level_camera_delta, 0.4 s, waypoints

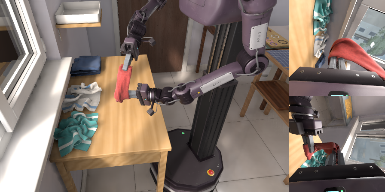R -78 495 787, -23 50 -84, -14 -87 -48, 4. L -89 636 788, -95 15 26, -21 -95 -22, 4. Base. Camera 1577, 0 64 77, 100 0 0

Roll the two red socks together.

R500505501499500500496 L499499500534495494496 B500500500
